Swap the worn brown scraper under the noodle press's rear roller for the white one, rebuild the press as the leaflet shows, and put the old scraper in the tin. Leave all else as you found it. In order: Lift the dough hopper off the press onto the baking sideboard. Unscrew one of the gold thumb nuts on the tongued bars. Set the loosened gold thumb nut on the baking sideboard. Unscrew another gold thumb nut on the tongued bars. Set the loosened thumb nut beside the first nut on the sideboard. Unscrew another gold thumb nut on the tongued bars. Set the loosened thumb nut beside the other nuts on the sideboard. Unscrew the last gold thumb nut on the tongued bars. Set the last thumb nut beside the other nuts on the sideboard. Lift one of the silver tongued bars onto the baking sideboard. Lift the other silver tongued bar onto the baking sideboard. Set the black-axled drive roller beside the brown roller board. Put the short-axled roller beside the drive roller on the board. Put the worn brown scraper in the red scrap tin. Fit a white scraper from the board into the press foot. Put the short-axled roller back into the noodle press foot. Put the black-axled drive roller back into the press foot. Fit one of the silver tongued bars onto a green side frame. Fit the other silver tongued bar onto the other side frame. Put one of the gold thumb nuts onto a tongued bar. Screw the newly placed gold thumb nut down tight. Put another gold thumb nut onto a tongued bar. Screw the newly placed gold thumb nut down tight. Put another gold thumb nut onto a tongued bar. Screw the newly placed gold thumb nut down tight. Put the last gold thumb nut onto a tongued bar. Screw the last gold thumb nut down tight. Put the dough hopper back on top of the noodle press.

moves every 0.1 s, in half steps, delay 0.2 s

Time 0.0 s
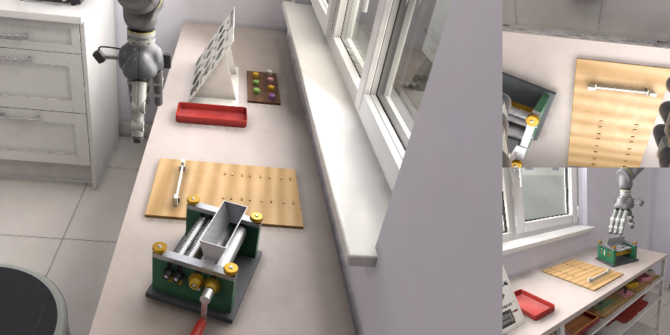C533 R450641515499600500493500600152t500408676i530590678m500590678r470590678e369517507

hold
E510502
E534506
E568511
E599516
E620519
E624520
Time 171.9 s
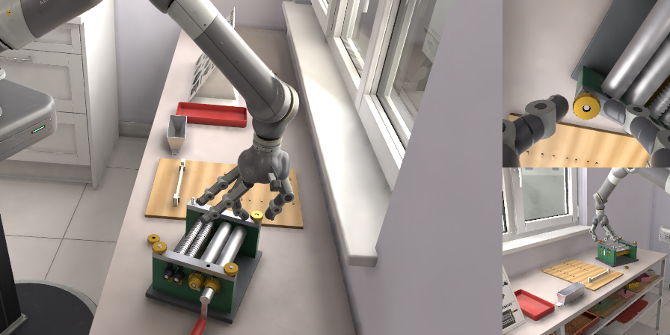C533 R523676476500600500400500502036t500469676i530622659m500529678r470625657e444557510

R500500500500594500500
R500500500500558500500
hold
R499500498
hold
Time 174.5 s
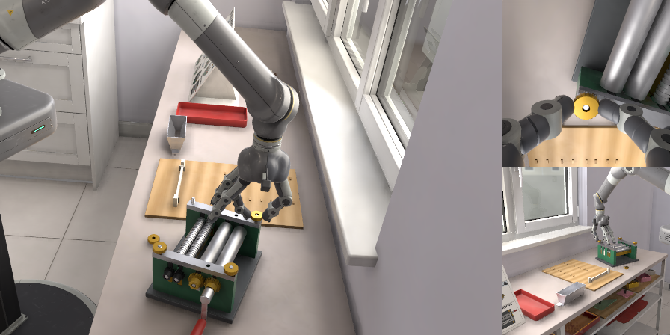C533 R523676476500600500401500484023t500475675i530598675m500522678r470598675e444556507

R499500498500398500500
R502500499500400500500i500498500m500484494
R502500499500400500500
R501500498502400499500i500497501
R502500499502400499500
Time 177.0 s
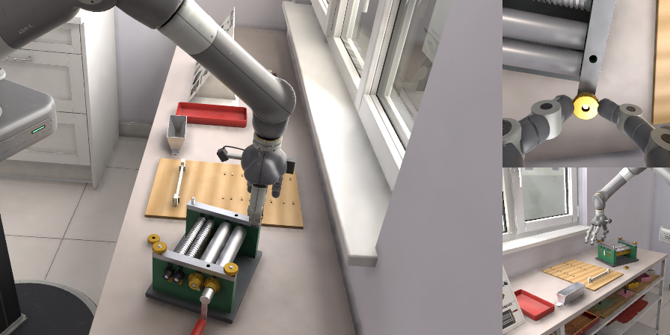C533 R522676476500600500499500600023t500475676i530594676m500522677r470594677e442551462

R499500498500404500500
R499500498500404500500
R500500500500404500500
R500500500500410500500
R500500500500444500500
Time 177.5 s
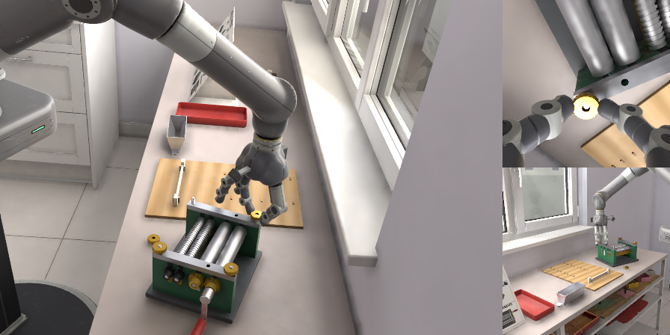C533 R522676476500600499413500550023t500475676i530594676m500522677r470594677e442553454

R499500498500482500500
hold
hold
R500498500
R500494500
R500492500
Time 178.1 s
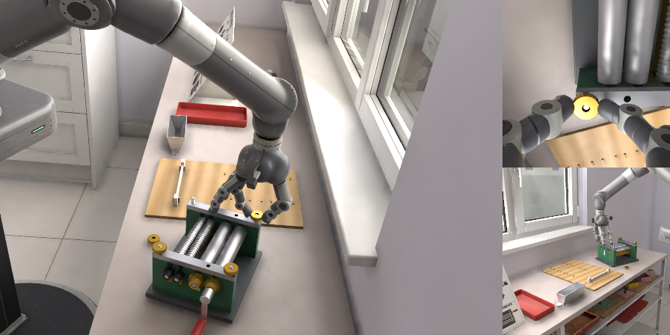C533 R523676475500600499406500535023t500475676i530594676m500522677r470594677e442554452

R500492500
R500492500
R500492500
R500492500
R500492500
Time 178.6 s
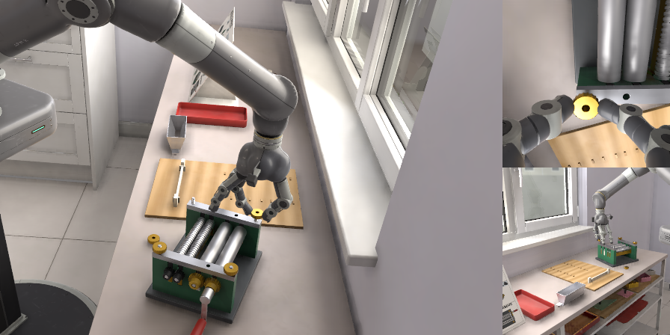C533 R523674475500600499407500536023t500475676i530594676m500522677r470594677e441553453

R500492500
R500492500
R500494500
hold
hold
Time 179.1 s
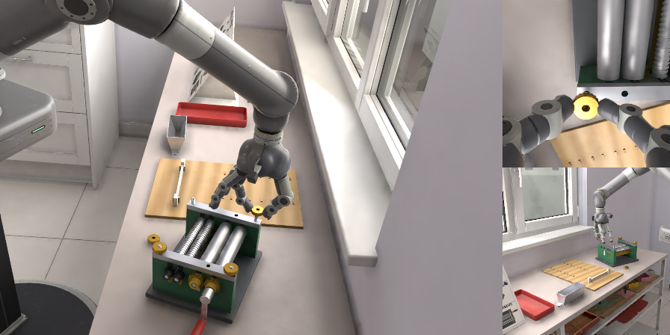C533 R523672475500600499407500536023t500475676i530594676m500522677r470594677e440552453

R483494498
R466488497
R446488498500498500500
R430496502500496500500
R419500508500496500500
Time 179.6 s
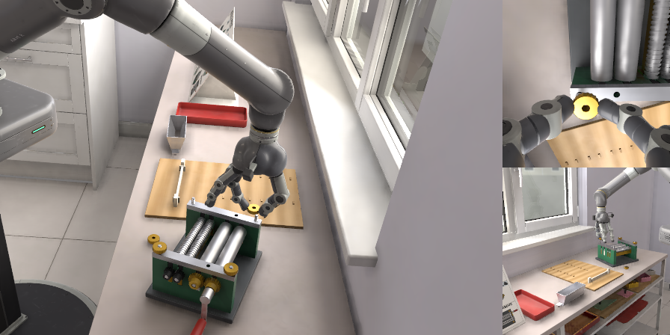C533 R518670475500600499406500535023t500475676i530594676m500522677r470594677e436547451

R413500509
R413500509501496502500
R413500509
R415502509501496502500
R415504507
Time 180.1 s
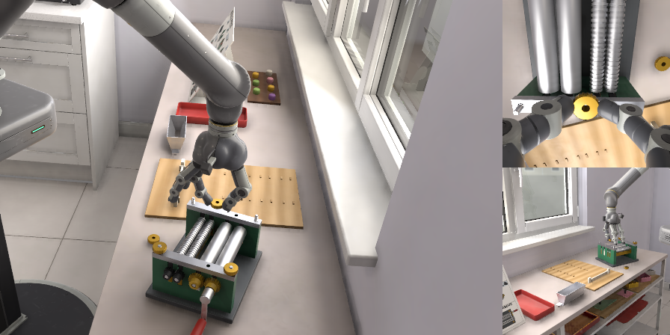C533 R495670477500600499405501532023t500475676i530594676m500522677r470594677e423535451

R420504503501496502500
R425506500
R426520495
R427538489
R437554490
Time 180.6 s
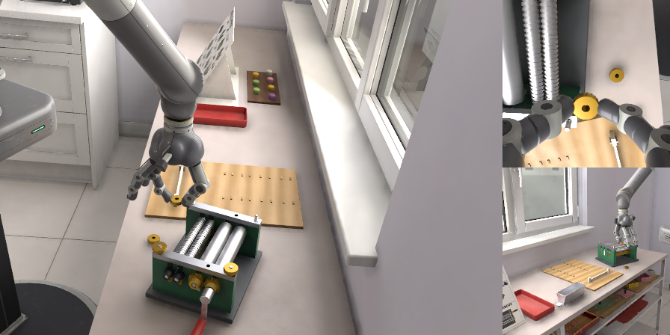C533 R472672478501600499404501529023t500475676i530594676m500522677r470594677e413527453

R452564492
R474572495t500511496m500485495
R491576498
R498580501
R500578500
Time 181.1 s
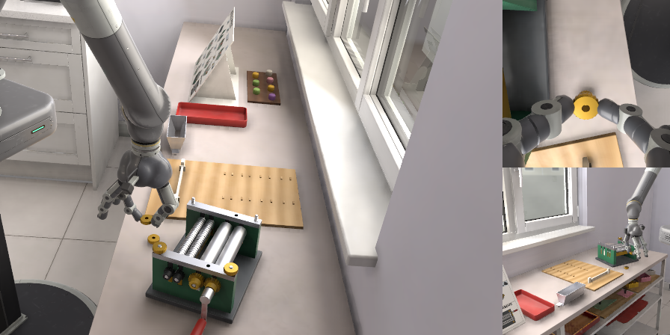C533 R460689475500600500404500529023t500476675i530594676m500522677r470594677e422533453

R500564500
R500544500
R500520500
hold
hold
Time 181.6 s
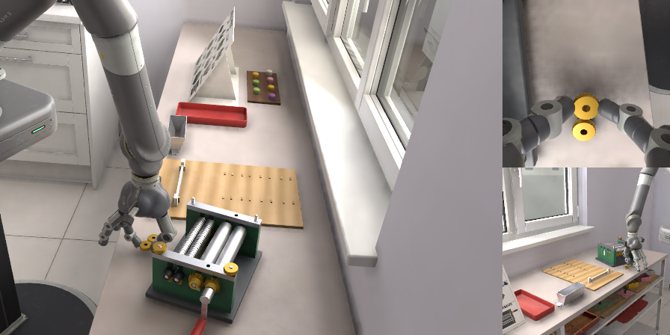C533 R459707475499600500404499529023t500476675i530594676m500522678r470594677e435543459

hold
hold
R500500500
R500502500
R500504500
R500504500
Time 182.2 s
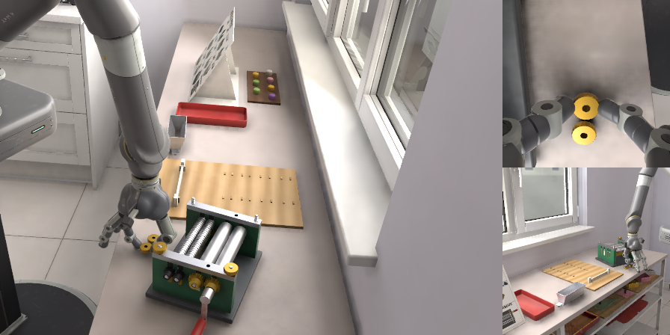C533 R459707475500600499404500529023t500476675i530594676m500522678r470594677e435543459

R500504500
R500504500
R500500500
hold
hold
hold
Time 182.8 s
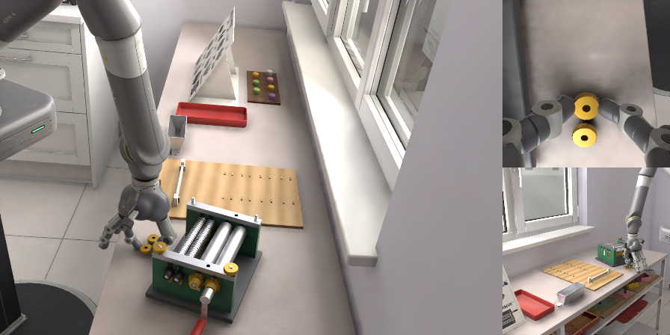C533 R460708475500600499404500529023t500476675i530594676m500522678r470594677e436543460

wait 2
Rt500508498m500487496
Rt500503499m500495499
R500498500t500499500m500501500
Rt500498500m500502500
Rt500497500m500503500
Rt500496500m500503500
Rt500494500i500514493m500506500r500514493
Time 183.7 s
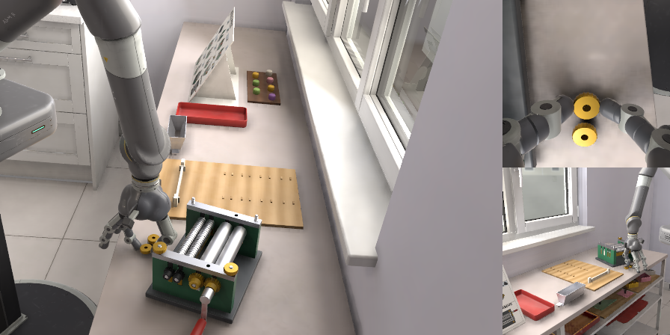C533 R460707475500600499404500529028t500474675i530594676m500525678r470594677e436543459

Ri500520489r500519490
Ri500522487r500517490
Ri500516489r500512491
Ri500511491r500509493
Ri500507494r500511491
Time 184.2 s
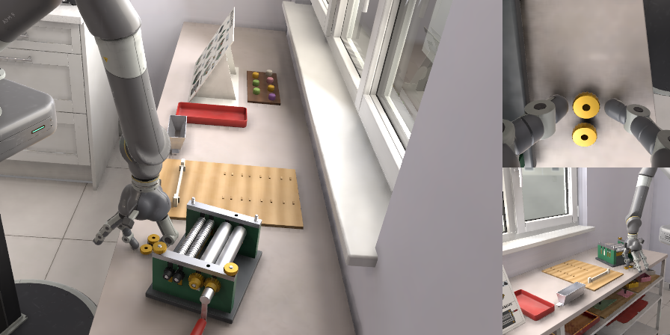C533 R460707475500600499404500529039t500468675i530615665m500530678r470612667e436543459

hold
hold
R500484500i500501499
R500464500r500501499
R499438498r500501499
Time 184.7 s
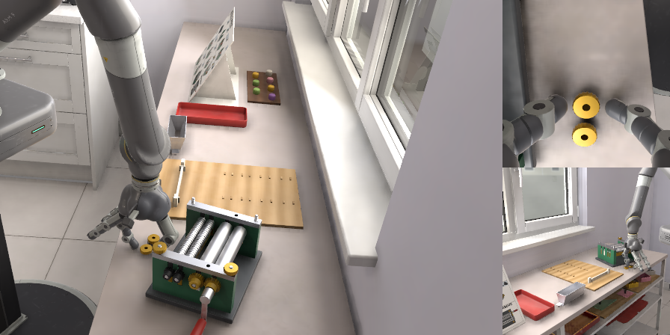C533 R460706475500600499404500529039t500468675i530624657m500531678r470624658e434542459

R499420498
R500416500
R500422500
R502432499500502500500
R504440499500512500500
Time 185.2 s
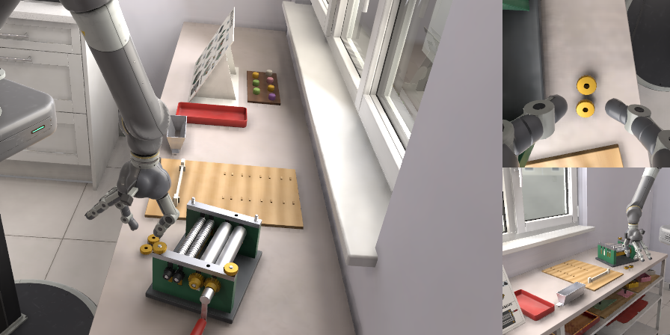C533 R460688475500600499404501529039t500468675i530625657m500531678r470625657e417530453

R508446492501546502500
R516452481502582501500
R520466476502598499500
R522480475500600500500
R523490477501596502500
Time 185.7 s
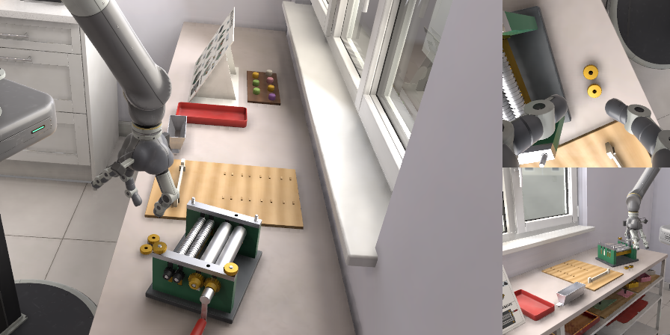C533 R462672472500600499426501568039t500468675i530625657m500531678r470625657e406522456

R521494480500592500500
R519496478500590500500
R519496478500588500500
R517496479500588500500
R518496481500588500500
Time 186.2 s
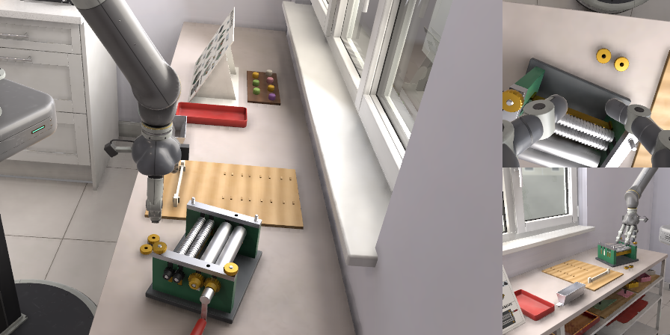C533 R468670466499600500518500598039t500468675i530625657m500531678r470625657e408522460

R518498481500588500500
R519498478500588500500
R519498478500588500500
R519496480498590501500
R519496480498588501500
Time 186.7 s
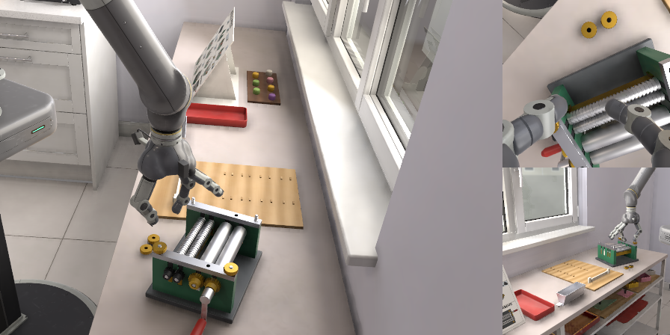C533 R473669461499600501587500550039t500468675i530625657m500531678r470625657e411523464

R519498480499588498500
R517498479499588498500
R519498478500588500500
R519500480500588500500
R521500480500590500500
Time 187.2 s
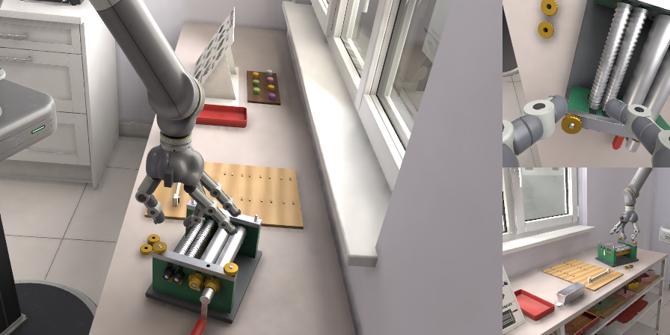C533 R478668456500600501597500474039t500468675i530625657m500531678r470625657e416524469

R519498480500590500500
R519498480500588500500
R522500482499588498500
R522500482498588499500
R520500482500588500500
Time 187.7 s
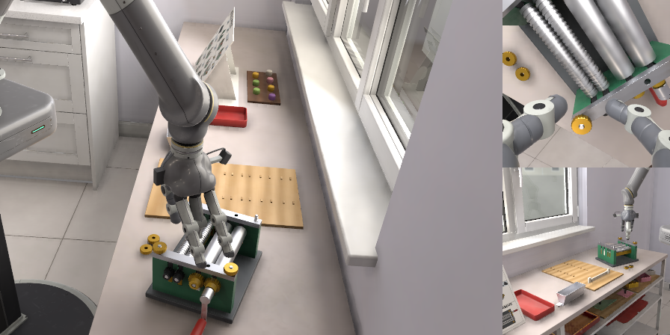C533 R484668451500600501542501409039t500468675i530625657m500531678r470625657e421527473

R522500482500588500500
R523500479500588500500
R524500481500590500500
R522500482498590501500
R524498481498588499500
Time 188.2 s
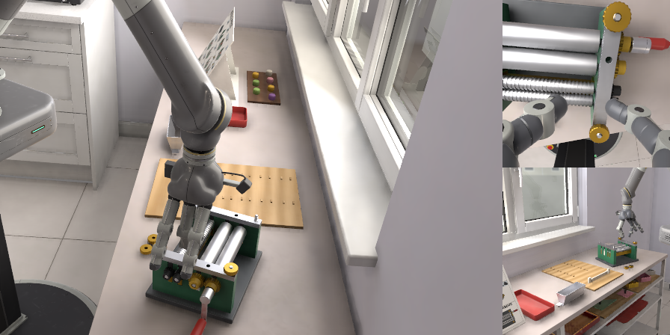C533 R491668445500600501458501409039t500468675i530625657m500531678r470625657e428532479

R526500482499588498500
R526500481500588500500
R528502480500588500500
R528506482500588500500
R529510484498588501500
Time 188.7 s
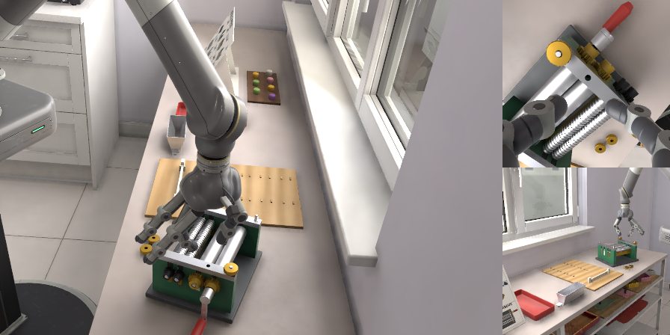C533 R498668439500600500403500474039t500468675i530625657m500531678r470625657e435539486

R531512483498588501500
R533514483499590498500
R531516483499586498500
R524512487500564500500
R515506494500538500500
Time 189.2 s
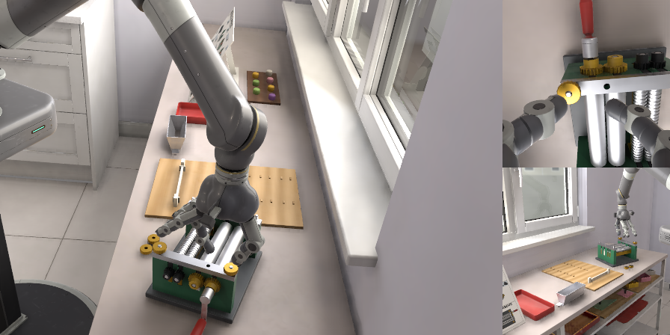C533 R507672434500600500423500563039t500468675i530625657m500531678r470625657e445552493

R505502496499518498500
hold
hold
hold
R499508498t500501500m500497499
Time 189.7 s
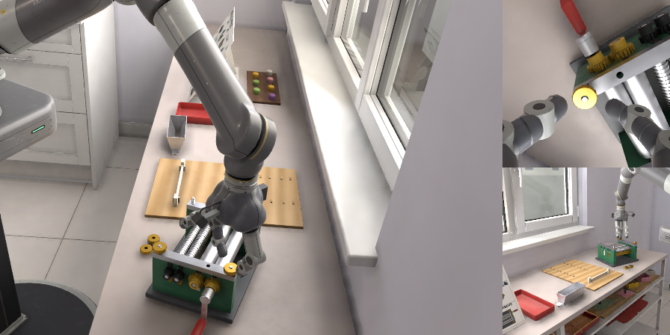C533 R509673433500600500436500577039t500468675i530625657m500531678r470625657e447556494

R499516498t500504499i500496503m500491498r500496503
R501520498t500501500i500499500m500497499r500499500
R499518498t500506499i500496503m500492498r500496503
R499510498t500499501i500503498m500503501r500503498
Rt500499501i500502499r500502499
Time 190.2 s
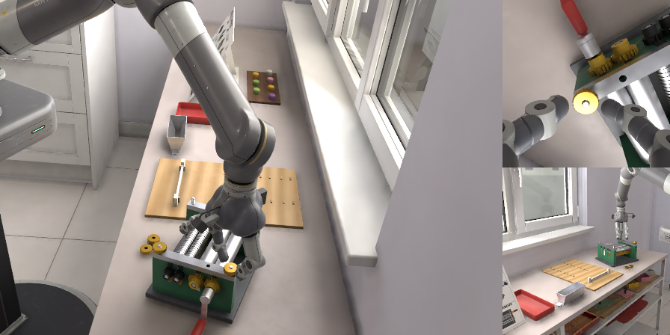C533 R509676433500600500435500576032t500470675i530622659m500525677r470622659e448558494

Ri500502498m500505502r500502498
hold
Rr500501499
Rt500504500m500496500
Rt500505500m500495500
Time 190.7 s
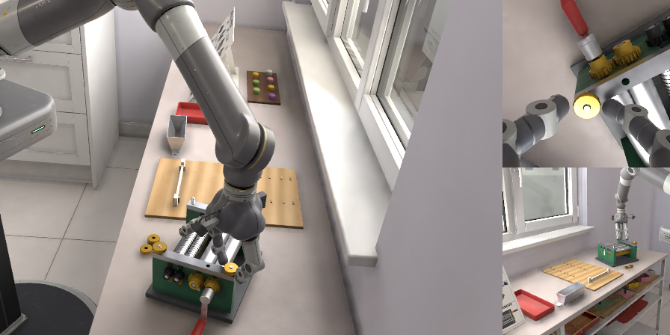C533 R509677432500600500435500576035t500470676i530624657m500528678r470624657e448558493

Rt500505500m500495500
Rt500505500m500495500
Rt500505500m500499500
Rt500503499i500500501m500495498r500499501
Rt500510496i500497503m500484494r500494505
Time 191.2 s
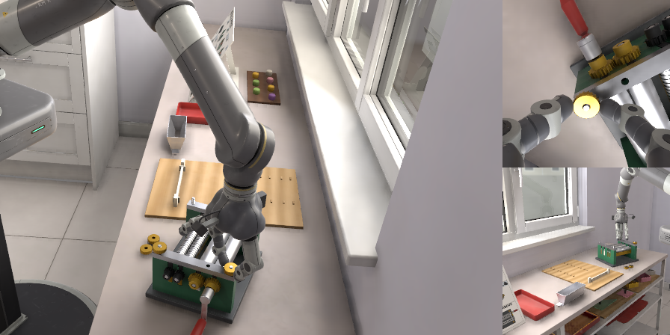C533 R509677433500600500435500576026t500475676i530624657m500524678r470625656e448558493

Rt500516493i500493506m500473489r500493506
Rt500518493i500493506m500471488r500493506
Rt500518493i500492506m500471488r500492506
Ri500492506r500492506
Ri500492506r500492506
